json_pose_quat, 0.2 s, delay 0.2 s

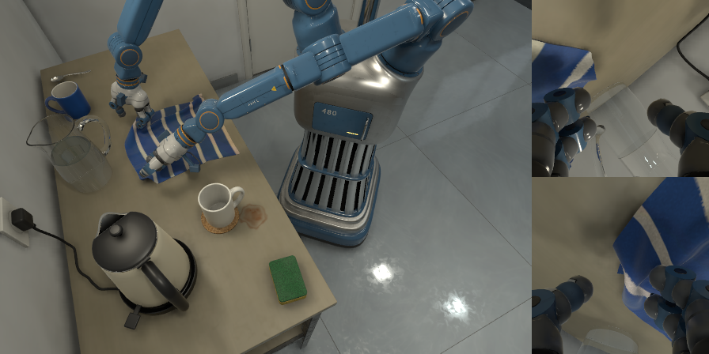R 413 -605 855, 20 -20 -96, 1 98 -20, 45, tips 0 -35 116, 15 33 117, -15 33 117. L 571 -435 872, 55 -65 -53, 80 23 55, 45, tips 0 35 116, 16 -34 117, -15 -33 118. Camera 951 52 1584, -51 -22 -83, -33 94 -4
{"right": {"position": [0.413, -0.605, 0.855], "rotation": [0.099, -0.003, 0.990, -0.101], "gripper": 0.045, "thumb": [0.000, -0.035, 0.116], "index": [0.015, 0.033, 0.117], "middle": [-0.015, 0.033, 0.117]}, "left": {"position": [0.571, -0.435, 0.872], "rotation": [0.484, 0.617, 0.619, -0.042], "gripper": 0.045, "thumb": [0.000, 0.035, 0.116], "index": [0.016, -0.034, 0.117], "middle": [-0.015, -0.033, 0.118]}}

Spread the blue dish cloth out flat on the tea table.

{"right": {"position": [0.405, -0.607, 0.915], "gripper": 0.046}, "left": {"position": [0.569, -0.426, 0.924], "rotation": [0.485, 0.617, 0.618, -0.042], "thumb": [0.000, 0.035, 0.115]}}
